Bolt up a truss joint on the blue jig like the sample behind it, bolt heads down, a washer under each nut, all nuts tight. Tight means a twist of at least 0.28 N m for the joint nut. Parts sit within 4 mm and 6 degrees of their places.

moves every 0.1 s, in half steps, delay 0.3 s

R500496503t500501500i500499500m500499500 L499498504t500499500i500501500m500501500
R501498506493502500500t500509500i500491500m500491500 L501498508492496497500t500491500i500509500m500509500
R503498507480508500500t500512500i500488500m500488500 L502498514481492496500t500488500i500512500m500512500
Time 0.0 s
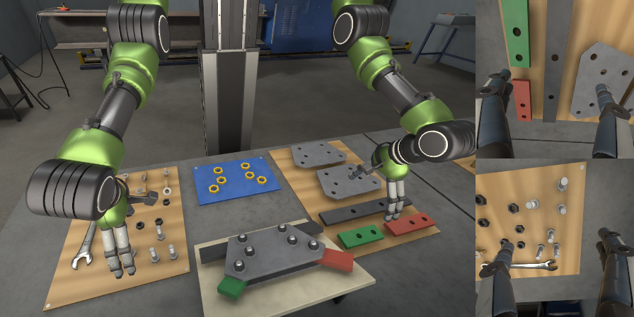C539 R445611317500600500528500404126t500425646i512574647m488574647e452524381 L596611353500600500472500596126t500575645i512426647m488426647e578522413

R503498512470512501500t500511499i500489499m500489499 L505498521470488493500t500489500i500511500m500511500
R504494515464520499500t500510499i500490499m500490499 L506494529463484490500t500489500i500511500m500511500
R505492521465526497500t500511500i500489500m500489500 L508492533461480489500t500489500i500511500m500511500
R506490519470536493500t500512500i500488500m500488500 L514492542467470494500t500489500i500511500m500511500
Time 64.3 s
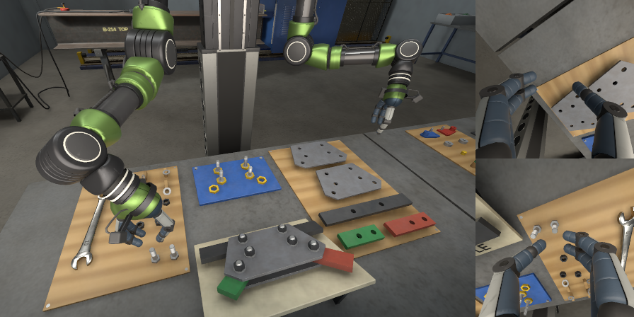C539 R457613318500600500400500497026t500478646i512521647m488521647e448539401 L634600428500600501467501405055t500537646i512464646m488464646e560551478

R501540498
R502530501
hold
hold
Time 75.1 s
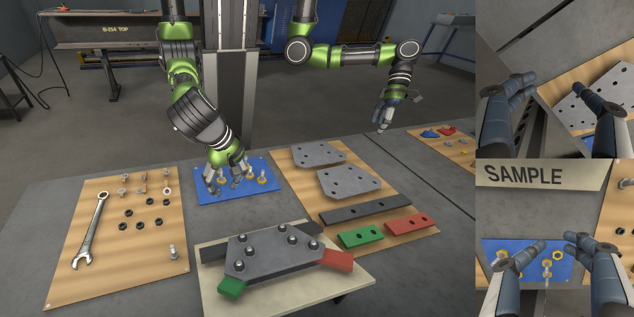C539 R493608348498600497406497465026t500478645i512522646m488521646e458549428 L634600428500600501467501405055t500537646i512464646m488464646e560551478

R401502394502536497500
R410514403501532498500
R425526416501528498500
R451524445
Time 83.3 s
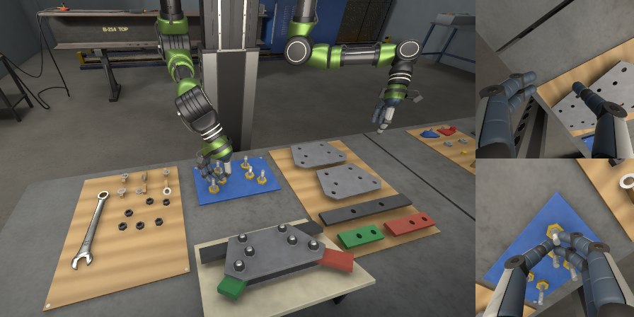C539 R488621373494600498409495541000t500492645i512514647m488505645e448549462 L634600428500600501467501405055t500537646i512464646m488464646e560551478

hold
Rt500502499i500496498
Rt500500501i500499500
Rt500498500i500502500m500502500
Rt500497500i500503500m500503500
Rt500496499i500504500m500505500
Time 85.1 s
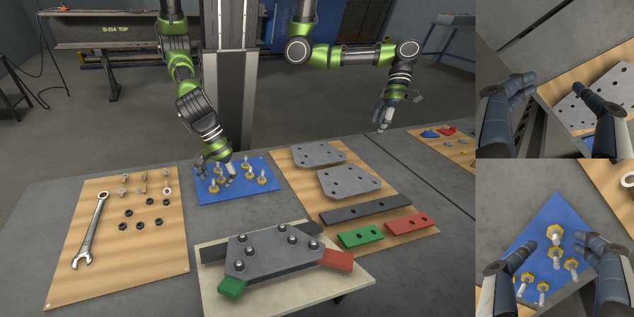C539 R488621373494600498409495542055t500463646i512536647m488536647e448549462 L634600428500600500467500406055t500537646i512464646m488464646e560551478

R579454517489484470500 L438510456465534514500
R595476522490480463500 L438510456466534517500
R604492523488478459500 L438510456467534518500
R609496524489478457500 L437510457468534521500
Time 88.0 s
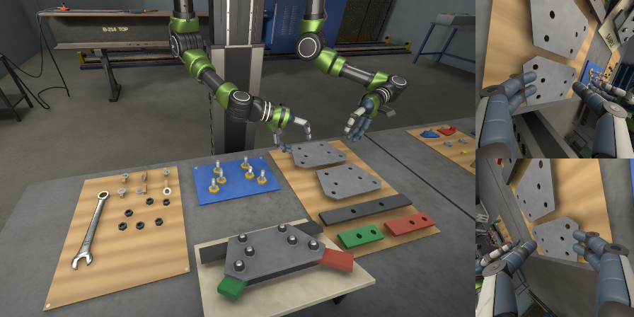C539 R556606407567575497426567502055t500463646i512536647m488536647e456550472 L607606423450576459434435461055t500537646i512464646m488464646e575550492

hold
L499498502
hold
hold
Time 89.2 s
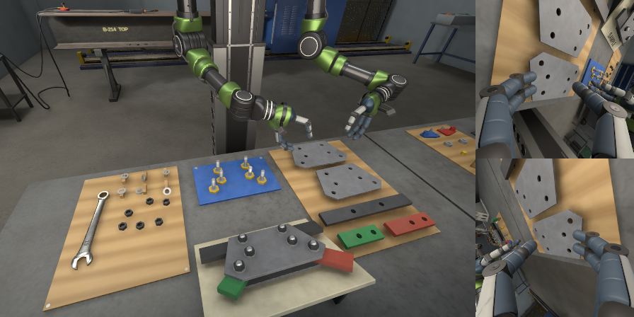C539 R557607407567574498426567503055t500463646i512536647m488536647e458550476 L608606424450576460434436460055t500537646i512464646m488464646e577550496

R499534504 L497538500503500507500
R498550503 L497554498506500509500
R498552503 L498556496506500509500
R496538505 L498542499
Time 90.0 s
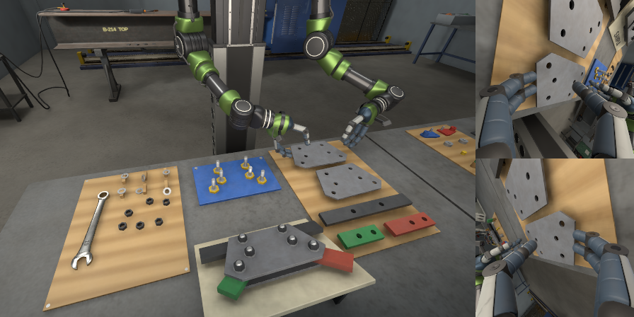C539 R557615408567574498426567502055t500463646i512536647m488536647e460551474 L608616423445574462438433459055t500537646i512464646m488464646e582549493

hold
hold
hold
L498498499
L498498499
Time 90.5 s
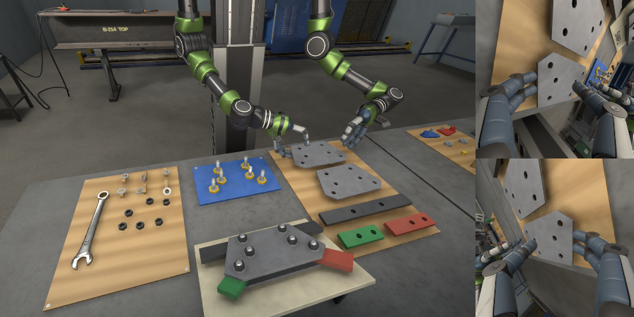C539 R557615409567574498426567502055t500463646i512536647m488536647e460550474 L608616424445574462439433458055t500537646i512464646m488464646e583549493

R497498500
hold
hold
R505516504 L490516500
R510532507 L483530500
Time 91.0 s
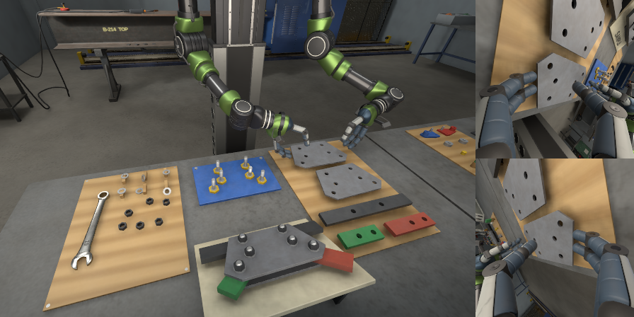C539 R557615409567574498426567502055t500463646i512536647m488536647e460550474 L608616423445574462439433458055t500537646i512464646m488464646e583549493

R511542508 L480538500
R511540505 L482536502
R509532504 L486530502500500497500
R509524504501500498500 L487524501
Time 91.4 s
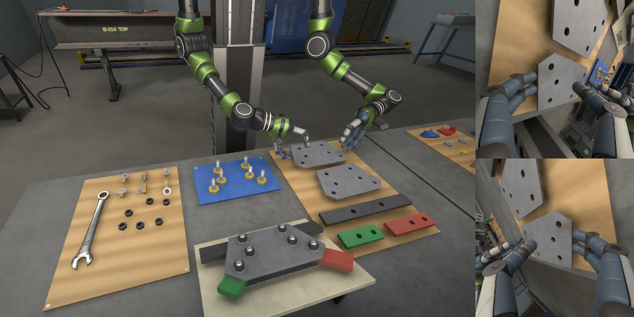C539 R558618409567574498426567502055t500463646i512536647m488536647e460551473 L607619423445574462439433458055t500537646i512464646m488464646e583549492

R511514505 L486514499
R513506507 L482506497
R517502507 L479500495500500500500
R519502508 L476498495
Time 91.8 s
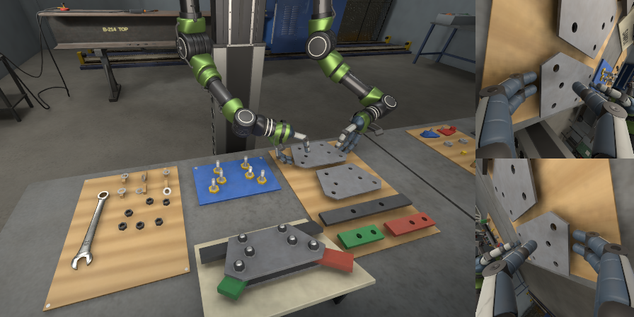C539 R560624410567574498426567502055t500463646i512536647m488536647e463551470 L604624423445575462438433458055t500537646i512464646m488464646e584549492

R520500507 L476498495
R521500508i500500499 L476500495
L480502498
Rm500498500 Lm500502501
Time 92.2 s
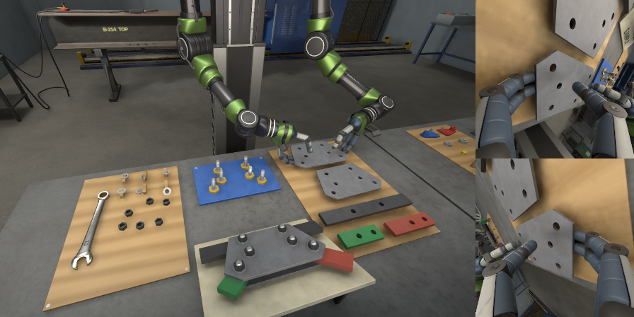C539 R563624410567574498426567502056t500463646i512536647m488537647e464551469 L602624422446575462438434458056t500537646i512463646m488463646e583549492

Ri500498500 Li500503501
Lm500503501
hold
Rm500497501 Li500503500
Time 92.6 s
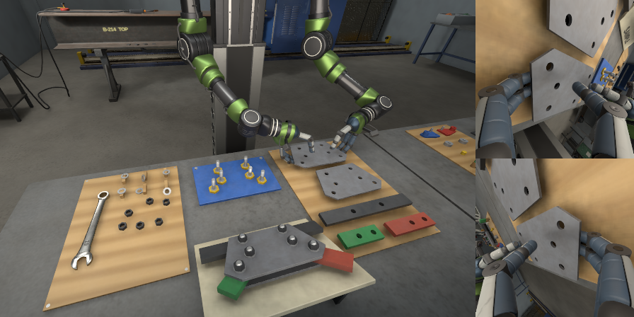C539 R564624411567574498426567502056t500463646i512537646m488537646e464551468 L600624422446575462437434458057t500537646i512463646m488463646e581549493

R503498502i500497501 L492500501i500503500m500503500
R503492502 L492492501
R503480502 L493482503i500503500
R503466502m500497500 L496468502i500504500
R502450501i500496500 L497452500m500505500
R499434502498500499500m500495499 L496438502i500506499
R493426500i500495500m500494499 L491428499m500506499
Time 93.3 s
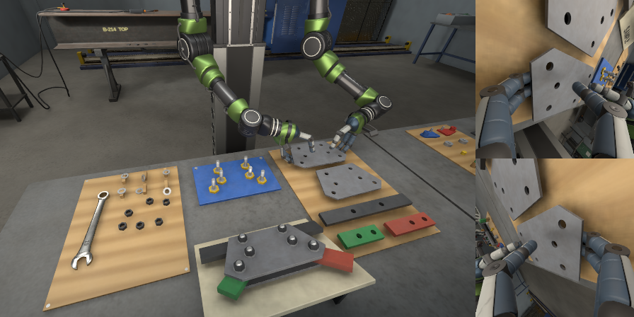C539 R565623411567574499426567502057t500463646i512538647m488538647e464551469 L599623422446575462438434458058t500537646i512462647m488462647e579550494

R473428490i500494499 L470430491i500507499m500507499
R445440478m500493499 L441440480i500507499m500507499
R417458465i500494499 L413458467m500507499
R397474455 L392474459i500507499
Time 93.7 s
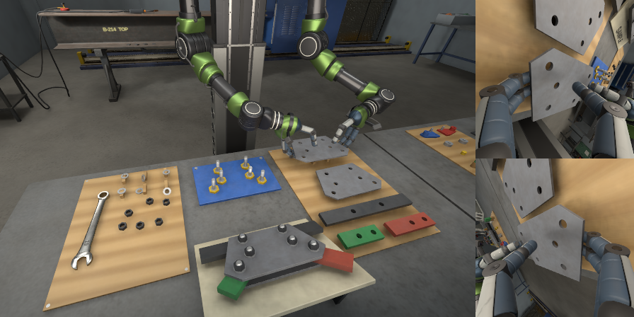C539 R565616411567574498426567502057t500463646i512538647m488538647e461551471 L599616421445575462438434458057t500537646i512462647m488462647e577550496

R382486452m500494499 L379486452m500507499
R376492453m500494499 L373492451
R375498455 L373494451
R376498453 L375496452m500506499
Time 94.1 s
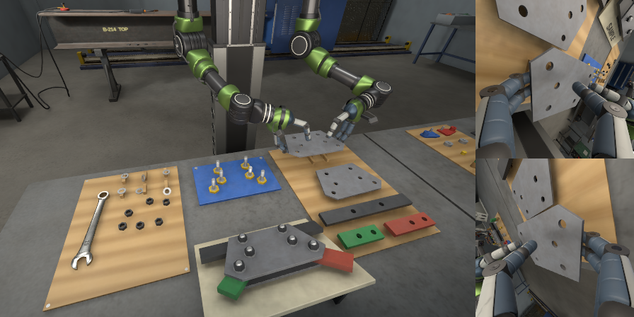C539 R554609407567574498426567502056t500463646i512536647m488537647e459550476 L589609417445575463438434458056t500537646i512464647m488463647e570551501

R377496451m500494500 L375496452i500506499
R377496451i500495499 L375498452
R376496453 L376496453i500506499
R375496452m500495500 L377494451
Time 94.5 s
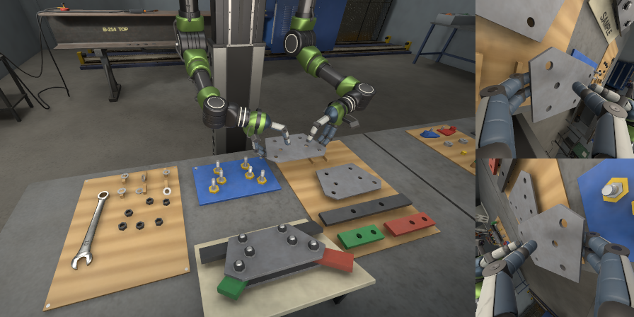C539 R533609398568573498427568502055t500463646i512536647m488536646e461550477 L567609407445575463438434458055t500537646i512464647m488465646e566550506

R373494453i500495500m500496500 L377494451
R372496455 L375494452m500504500
R373496453 L375494452
R379498452500498503500i500496500m500497500 L378496454
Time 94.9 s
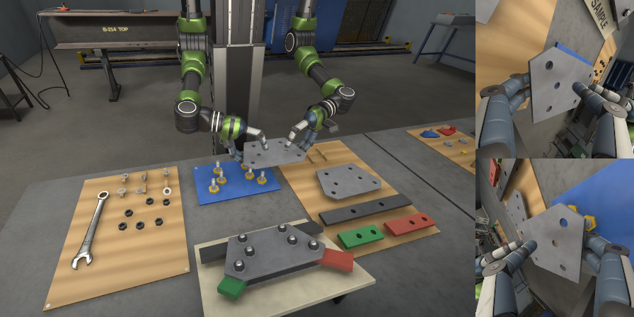C539 R516609391568573498427568502054t500463646i512535646m488534647e463551474 L550609400445575463438434458054t500537646i512465646m488465646e567550507

R402512462 L402512464500498500500m500504500
R431526473 L432526478
R461524486m500497499 L463526490i500505500m500503500
L484514498
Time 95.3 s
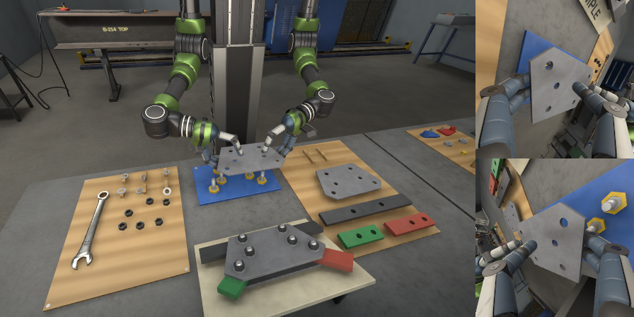C539 R494609382568573498427568502054t500463646i512536647m488535647e461550461 L528609391445575462438434458055t500537646i512465646m488465647e569551500

R494502501
hold
Rm500498500 Li500505499
Lm500502499
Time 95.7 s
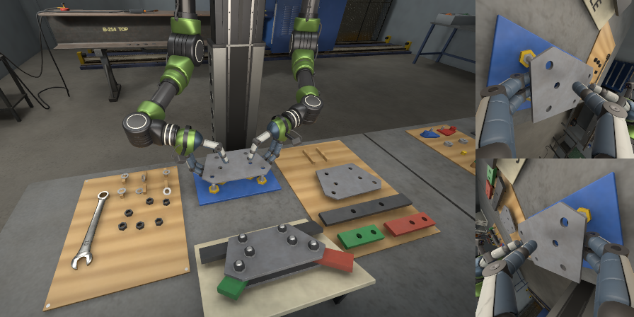C539 R488613379568573499427568502054t500463646i512536647m488535646e459550457 L521613389446575462438434458055t500537646i512465647m488465647e568551497

Ri500496499 L500498503i500504499
R500500503 L502500504
R503504507m500498499 L504504508498500499500
R503506510498500499500 L507506510
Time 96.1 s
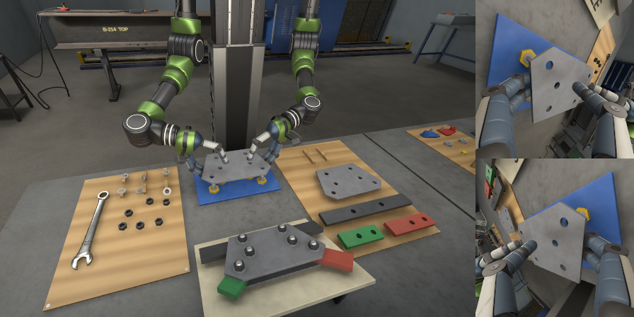C539 R488613379568574499426568502055t500463646i512535647m488535647e459550457 L521613389445575462438433458054t500537646i512465647m488465647e568551497

R503506510 L507508510
R503504507i500497500m500499500 L506504509500500497500m500502500
hold
R500498503i500498500m500499500
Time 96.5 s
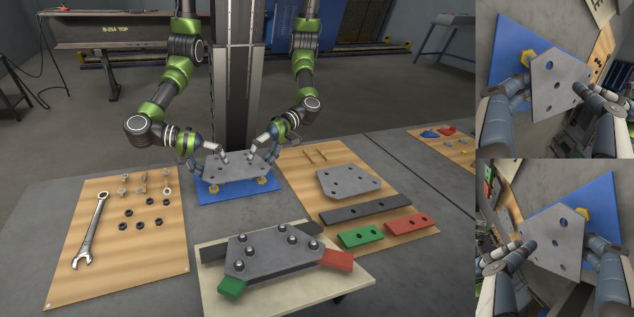C539 R488614380568573499427568502054t500463646i512535646m488535646e459550457 L521614389446574461438433458055t500537646i512465646m488465646e568551498

hold
Li500503500
hold
Lm500502500
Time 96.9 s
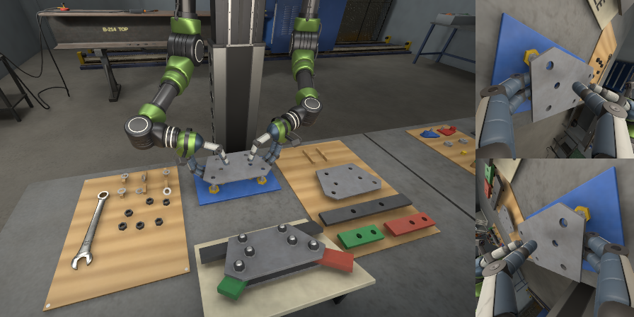C539 R488615380569573498427569501055t500463646i512535647m488536646e459550457 L522615390446575461438434458055t500537646i512465646m488464647e568551498

R500498503 L503500502500500500500
R502500504 L505502504
R502504504500500503500 L505504504i500504499m500502499
R500506503 L502506504
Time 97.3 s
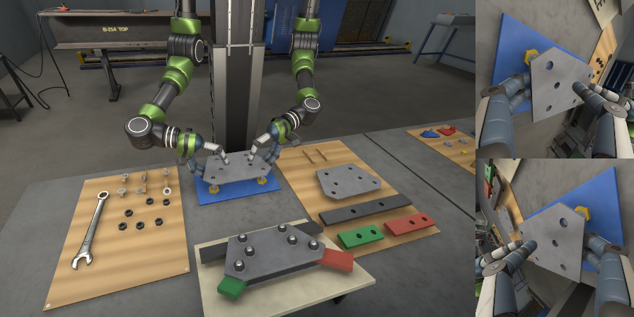C539 R488615380569573498427569501055t500463646i512535647m488536646e459550457 L522615390446575461438434458055t500537646i512464647m488464647e568551498

R500508503i500498500m500498500 L500510503i500502499
R499506502 L500510503
R500504503i500500499 L500508503i500498501
Ri500502500 Li500497501
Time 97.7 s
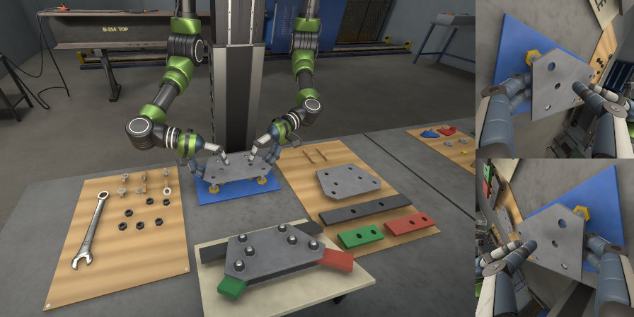C539 R489616380568573498427568501055t500463646i512534646m488536647e459550456 L522616390446575461438433458054t500537646i512467646m488465646e568551497

R500498503m500496500
Lm500501500
Rm500495500
Rm500495499
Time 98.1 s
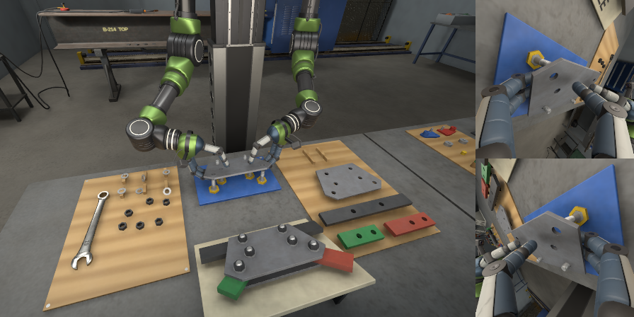C539 R489617380568573498427568502055t500463646i512534646m488538647e459550456 L522617390446575461438434458054t500537646i512466647m488465646e568551497

Lm500501501
Rm500494499
L502498504
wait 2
R500500507 L499500509
R501502513m500494499 L496504512m500500499
R500502517 L493504517
R502498518 L493500517
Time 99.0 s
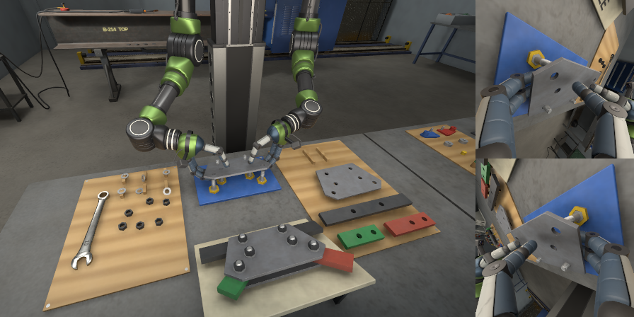C539 R489617380568573498427568501055t500463646i512535646m488537647e459550456 L522617390446575461438434458055t500537646i512465647m488465647e568551497

R502494514 L495496514
R502492511 L497490508
R501490508 L499488504m500502500
R503488507 L500486503
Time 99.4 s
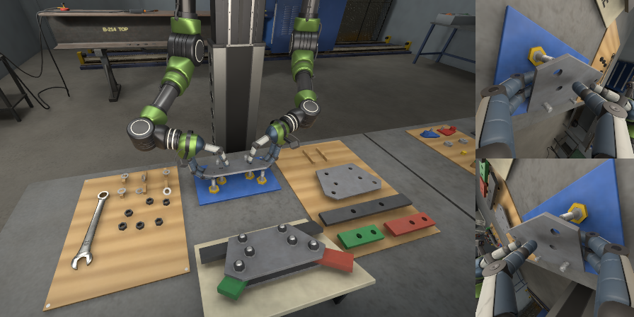C539 R488618382568573498427568501055t500463646i512535646m488536646e459550457 L521618392446575461438434458055t500537646i512465647m488463646e568551498

R502486504 L500486503m500504500
R502488504m500494500 L502488501
hold
R502494501 L502494501m500505500
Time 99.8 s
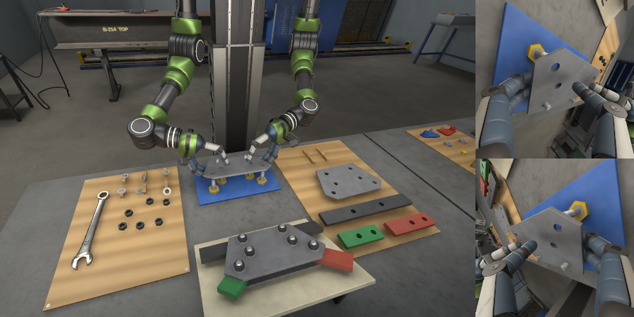C539 R488617382568573498427568501055t500463646i512535646m488536646e460550458 L521617392446575461438434458056t500537646i512465647m488462647e569551500

hold
hold
Rm500494499 Lm500505500
hold
